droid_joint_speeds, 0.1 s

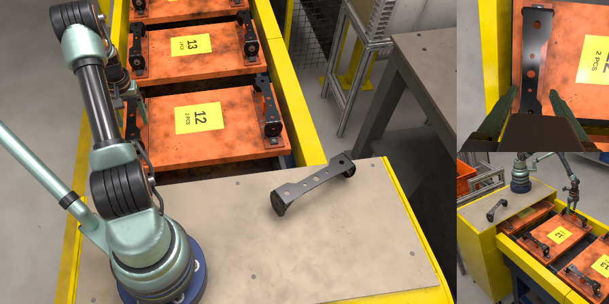R joints -55 53 87 39 11, 268 389 84, 0 0 -100, 70 -72 0, 60. Camera -81 -266 849, 45 39 -81, 61 -79 -4

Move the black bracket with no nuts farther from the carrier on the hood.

[0.28, -0.71, 0.91, -0.22, 0.12, 0.25]
